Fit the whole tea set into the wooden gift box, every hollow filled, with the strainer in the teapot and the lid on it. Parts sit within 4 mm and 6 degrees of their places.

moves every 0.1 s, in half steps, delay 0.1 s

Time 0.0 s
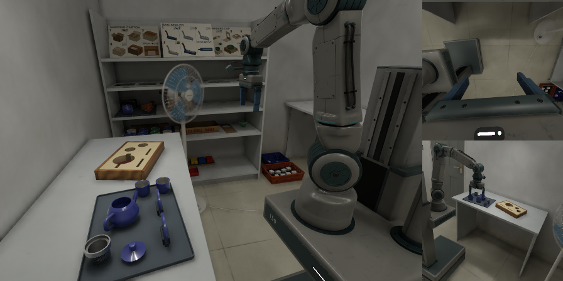C521 R538549469500600501474500597110e566472388

hold
B500500498
B500500492
B500500483
B500500474
B500500467
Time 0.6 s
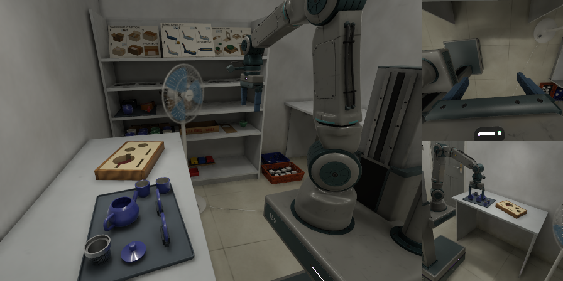C521 R540549470500600501476500597110e566472388

B500500460
R503500501 B500500453
B500500446
B500500440
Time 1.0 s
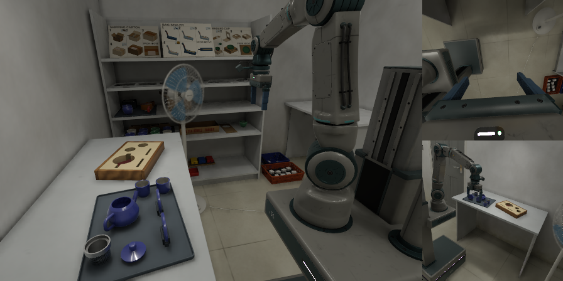C521 R550549475500600501487500599110e567472391

B500500435
B500500430
B500500425
B500500422
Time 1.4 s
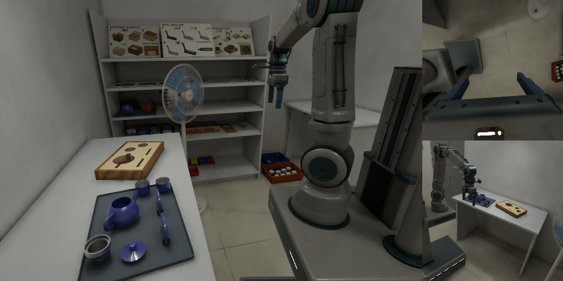C521 R569549481500600500507500600110e569472395

B500500419
B500500417
B500500415
B500500415
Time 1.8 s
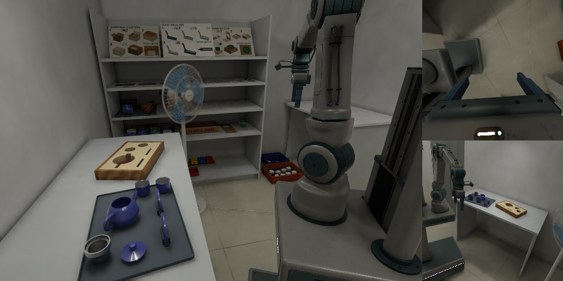C521 R594549483500600500530500595110e573472400

B500500416
B500500417
B500500419
B500500422
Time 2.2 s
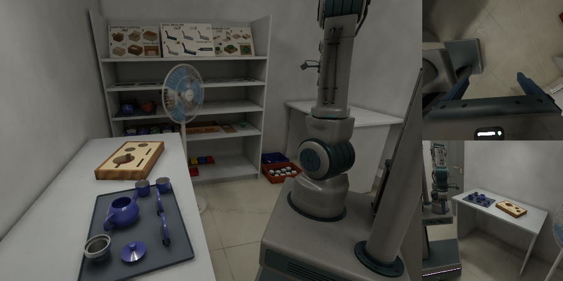C521 R619549479501600500553500585110e579472404

B500500426
B500500430
B500500435
B500500441
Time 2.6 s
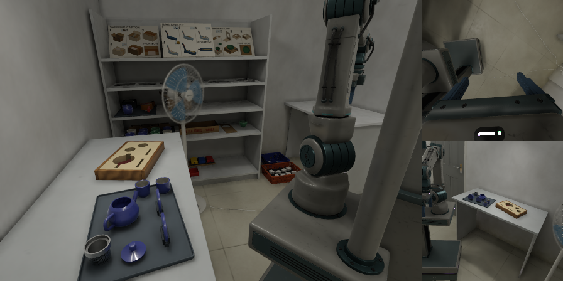C521 R641549470501600500571500571110e584472406

B500500448
B500500454
B500500461
B500500469
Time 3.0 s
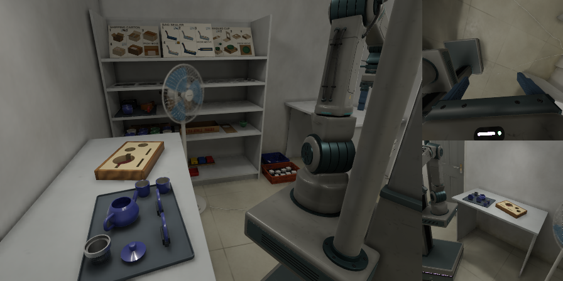C521 R655549461501600500581500558110e588472406

B500500477
R498500502 B500500485
B500500492
B501500502
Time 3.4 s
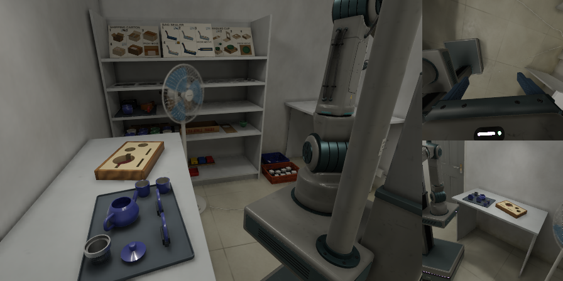C521 R660549456501600500585500552110e590472406

B504500512
B508500524
R498500502 B511500535
B515501545
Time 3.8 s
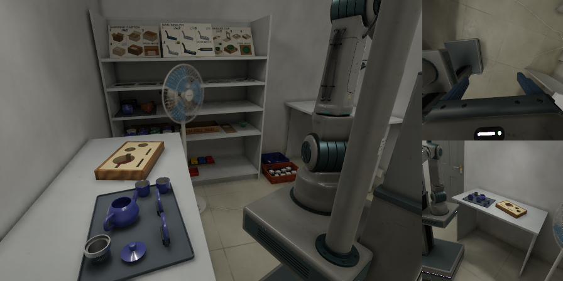C521 R657549459500600500584500554110e589472408

B518501553
R498500502 B521501560
B523501566
B524502572
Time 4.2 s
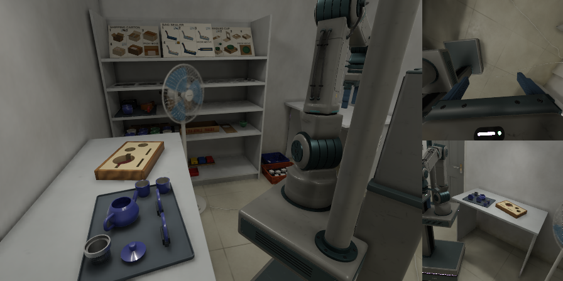C521 R640549475501600500575500566110e580472413

R498500502 B526502577
B527502579
B528502580
B527502580
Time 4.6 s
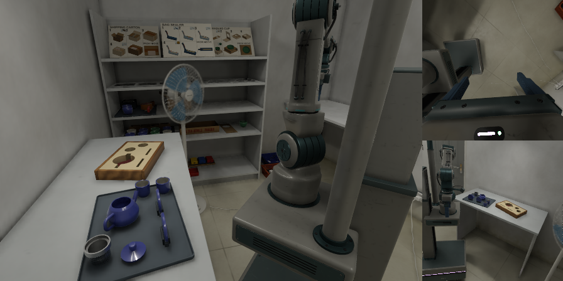C521 R610549492501600500558500582110e566472419

B527502578
B526502575
B524502571
B522502565
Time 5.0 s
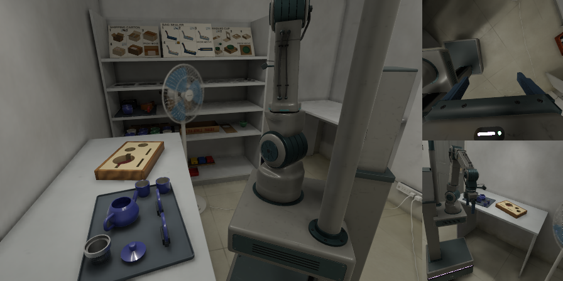C521 R576549503501600500537500593110e550472421

B520502557
B517501548
R501500499 B514501539
B511501530
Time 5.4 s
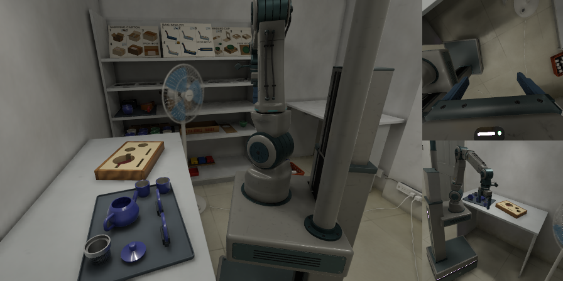C521 R548549505501600500520500598110e538472420

R503500500 B507501520
B503501510
hold
hold
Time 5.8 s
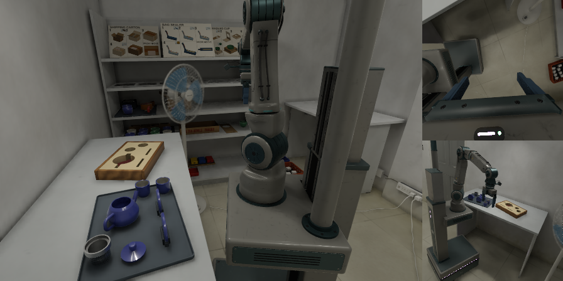C521 R539549505501600500513500599110e534472419

hold
R477506488 B500500500
R449512475500498500500
R425518464500492500500
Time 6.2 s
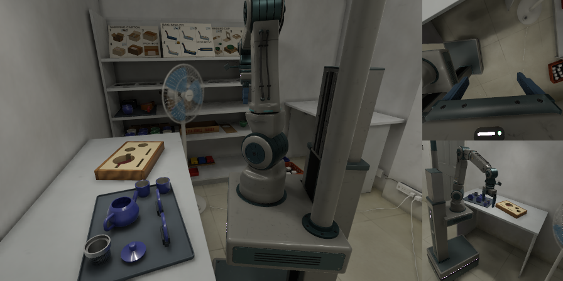C521 R537550504500600500513500599110e534472418

R412522459500486500460
R407524453500480500460
R408524448500476500460
R411524445500474500463
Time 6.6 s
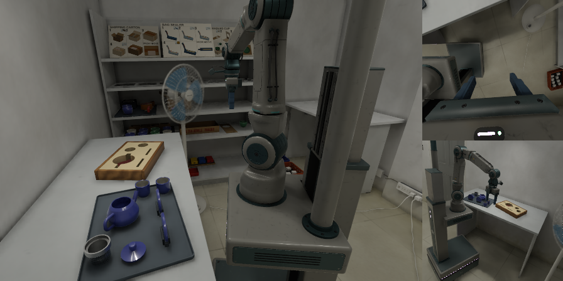C521 R519554495501600501504499600070e538471413

R414526442498474501500
R414524437498474501500
R413524432500474500500
R416524430500474500500
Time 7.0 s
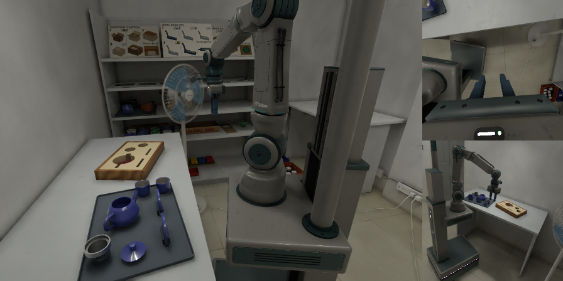C521 R500560483501600500484500599033e539471410

R417524428498474501500
R421524426500474503500
R422524425498474501500
R424522423500474500500
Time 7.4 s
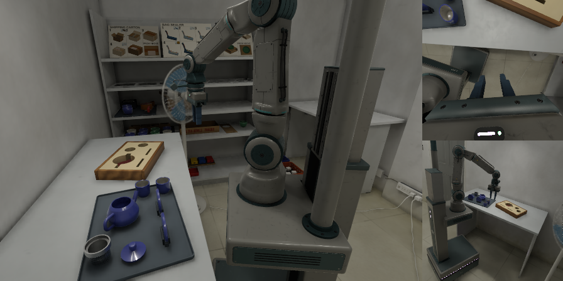C521 R482565467501600501465499594033e537471409

R425524422500474500500
R430522418498474501500
R432520418498476501500
R435520418498474501500
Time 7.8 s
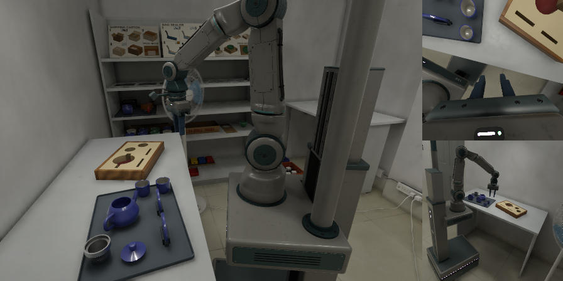C521 R466570450501600501447500585033e531471409

R438522416498474501500
R443524412500474500500
R446526409500474500500
R449526407498474501500
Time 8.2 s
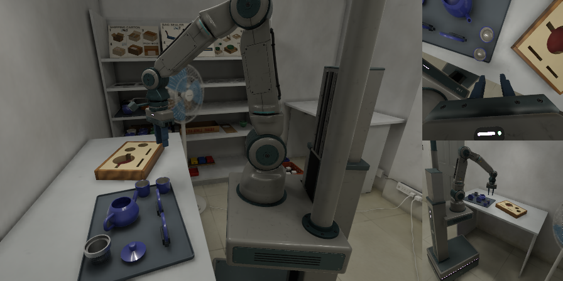C521 R452575432501600501432500573033e523472408

R452524407498474501500
R455524402498474501500
R457526397500474500500
R458526399501474502500
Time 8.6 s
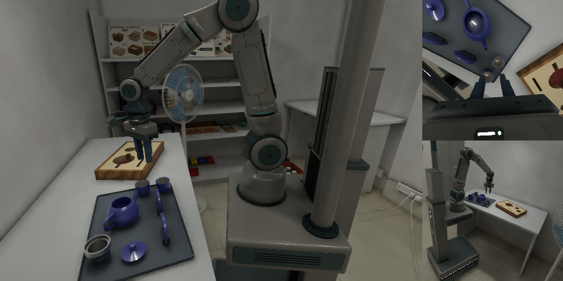C521 R442581411500600500419500558033e514474405

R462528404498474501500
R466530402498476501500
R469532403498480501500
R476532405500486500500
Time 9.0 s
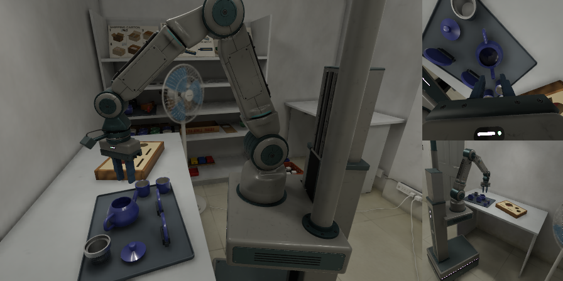C521 R433587390500600501409500542033e503477399

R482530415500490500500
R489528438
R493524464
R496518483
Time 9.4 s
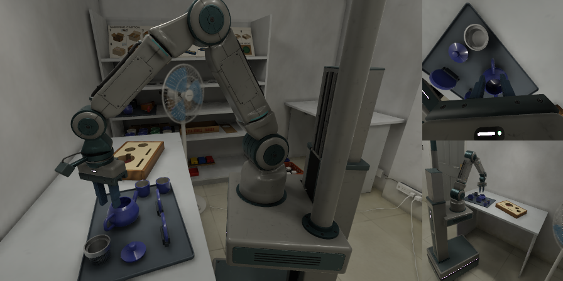C521 R429594372500600501406500534033e495482392

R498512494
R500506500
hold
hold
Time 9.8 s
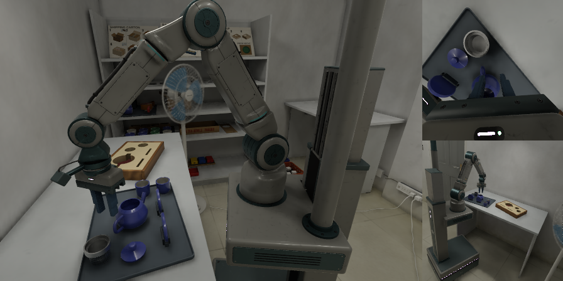C521 R428596369500600501406500535033e493483391

R512500490
R524500482498498501500
R527498479
R524500485500498500500
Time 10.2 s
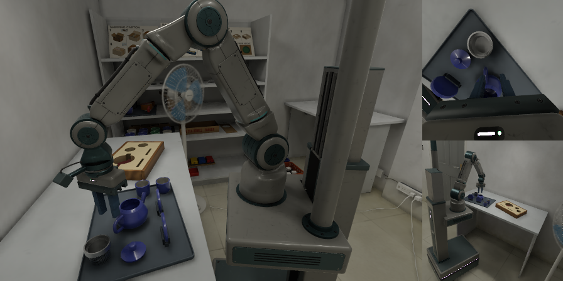C521 R431597367500600500406499534033e494483391

R513500491
R505500496
hold
hold
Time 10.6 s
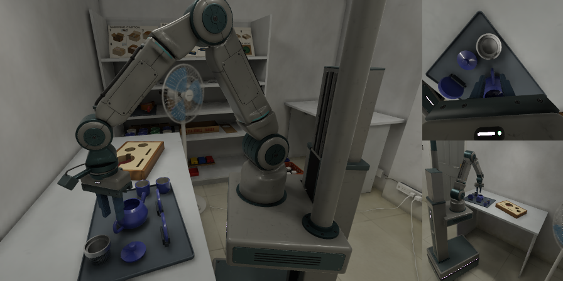C521 R434596365499600500406499533033e496482390

R498520501500502500500
R497538500
R497540500500502500500
R499532498
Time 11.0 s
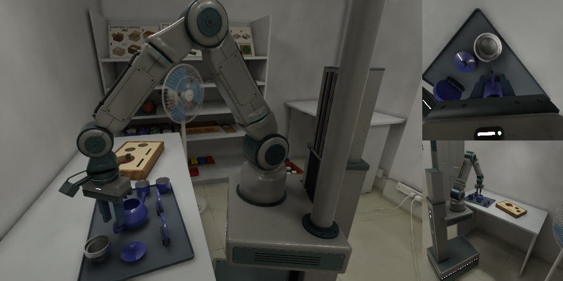C521 R434602365500600500406499534033e494483389

R500520500
R500512500
hold
hold
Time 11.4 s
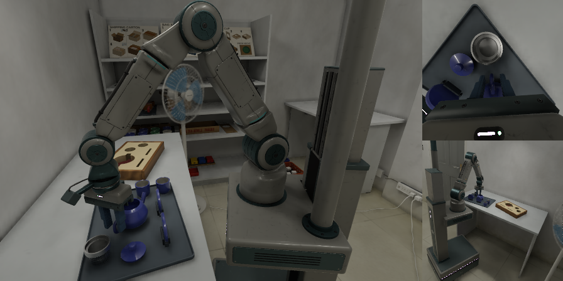C521 R434606365499600500406499535033e491485388

R500500500500500500467
hold
hold
hold
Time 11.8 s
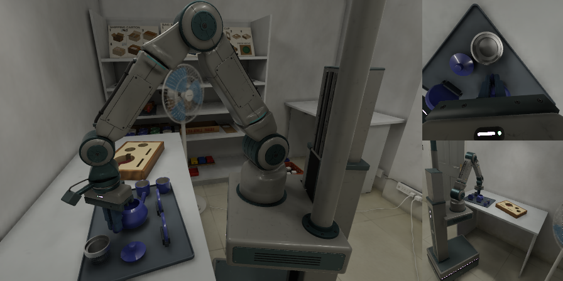C521 R434606365499600500406499535009e491485388

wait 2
R498474504e516490500
R495446512
R486432539500496500500
R475436566502492499500
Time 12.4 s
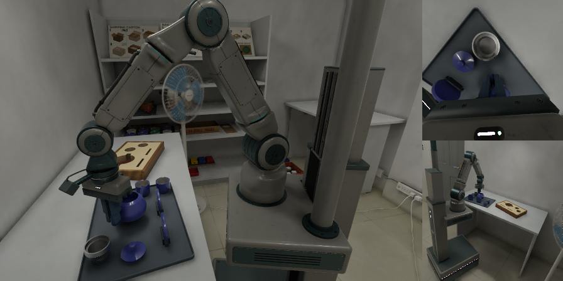C521 R433598367499600500406499534009e494483389

R468450585500490497500
R466464595502490499500
R464478602500492500500
R464486602500492500500
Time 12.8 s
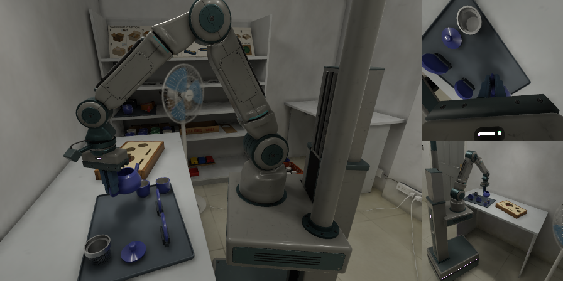C521 R426589386500600500404500527009e497481397

R461492602502490499500
R458492602503490500500
R458494602501490502500
R461494602501490502500
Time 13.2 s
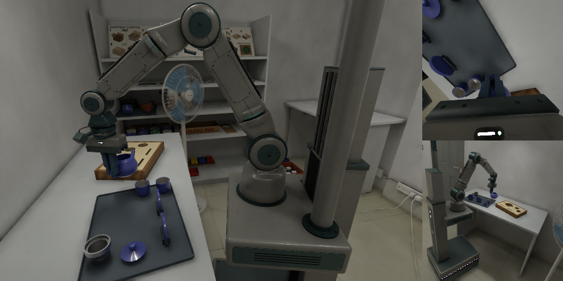C521 R417587408500600500402500520009e492483405

R461498602502490499500
R460498600502490499500
R457500600501492502500
R460502600501492502500
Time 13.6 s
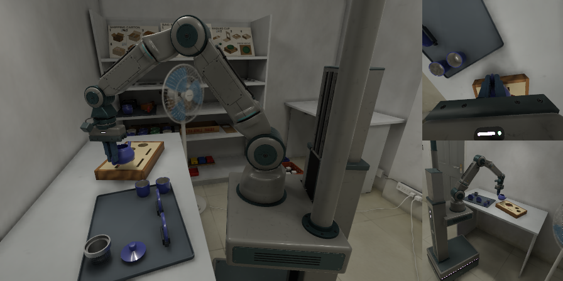C521 R408587430500600500401500512009e485487414

R463510598501492502500
R466518587
R479524558503498500500e471532522
R488526529e480522507
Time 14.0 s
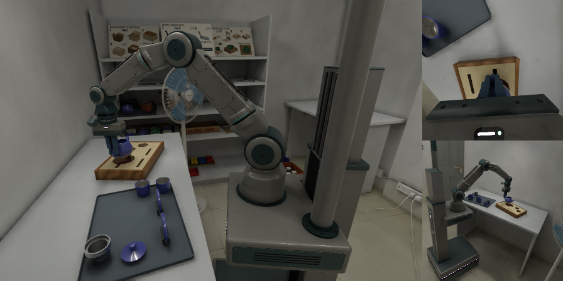C521 R400590450500600500400500508009e478495424

R495520507e489512502
R498512501500500500500e494504500
hold
hold
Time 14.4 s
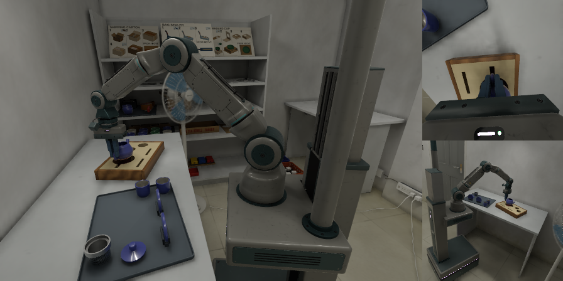C521 R399594452500600500400500508009e475499426

hold
hold
R503508500503500500500
R503518500504500502500
R502524499
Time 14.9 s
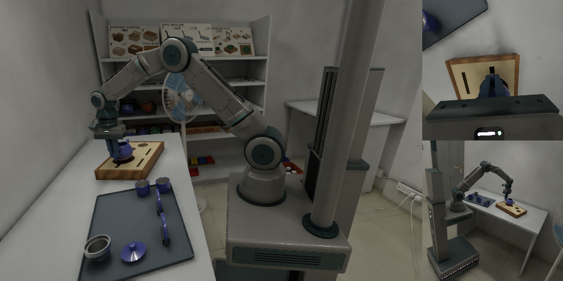C521 R399595452500600500400500508009e475499425

R500526500
R500530500
R501530502
R501522502
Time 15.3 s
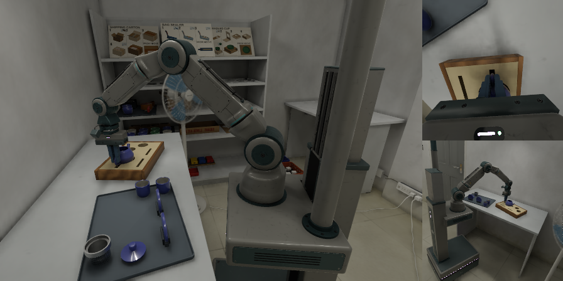C521 R399601452499600501400499508009e473500426

R500512500
R500506500
hold
hold
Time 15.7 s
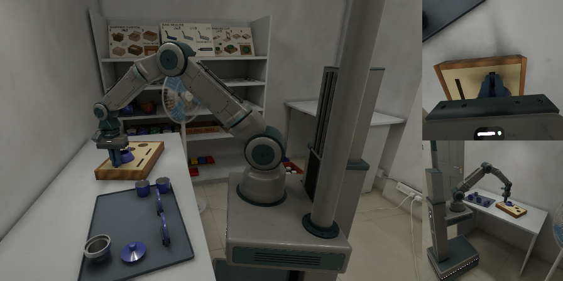C521 R399604452499600502400499508009e472502426

R500498500
hold
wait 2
R500500500500500500516
hold
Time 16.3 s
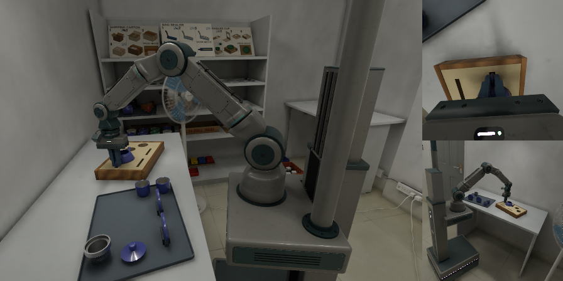C521 R399604452499600501400499508011e472502426

hold
hold
R500492500
R500468500
R500450497
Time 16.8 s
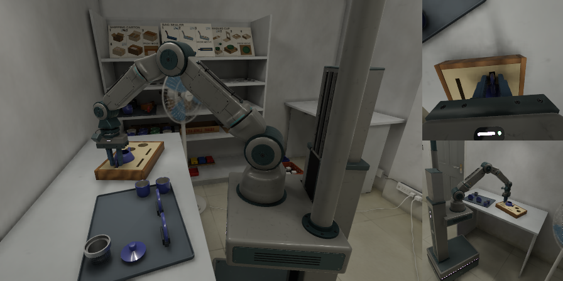C521 R399603452499600501400499508025e472501426

R504446489500502500500
R510454468499506498500
R519466433499514498500
R526480407497522500540
